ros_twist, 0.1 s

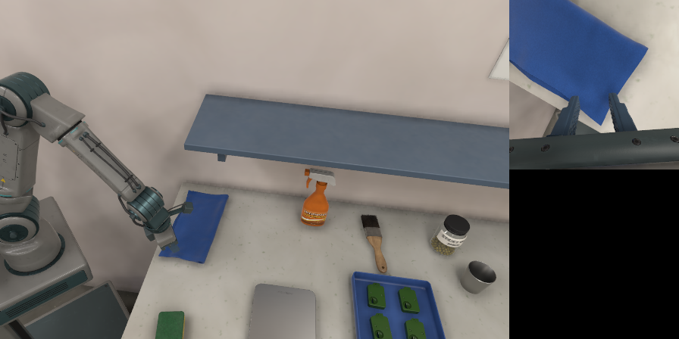R 390 -258 932, 26 7 -96, -21 -97 -13, 39. Camera 138 -886 1811, 49 56 -67, 78 -62 6

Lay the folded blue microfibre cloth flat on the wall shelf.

twist: {linear: {x: 0.023, y: 0.000, z: 0.004}, angular: {x: 0.02, y: 0.38, z: -0.61}}
gripper: {position: 0.044}
